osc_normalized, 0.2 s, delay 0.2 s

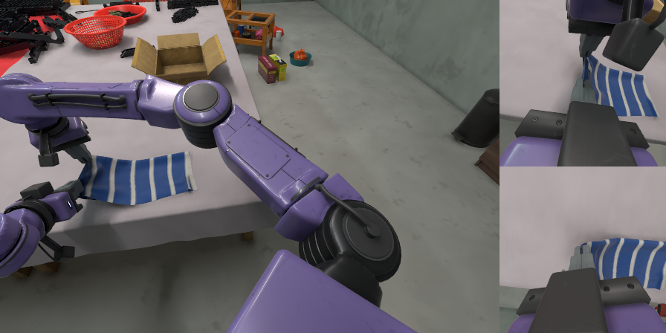R 691 -176 77, 22 -17 -96, -44 -89 5, 3. L 612 -107 79, 62 -63 -47, -67 -73 9, 3. Camera 96 -65 510, 39 -55 -74, -82 -57 0

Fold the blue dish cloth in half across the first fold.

[0.008, 0.008, 0.006, -0.007, -0.006, 0.009, 1.00, 0.008, 0.009, 0.006, -0.011, -0.014, 0.001, 1.00]
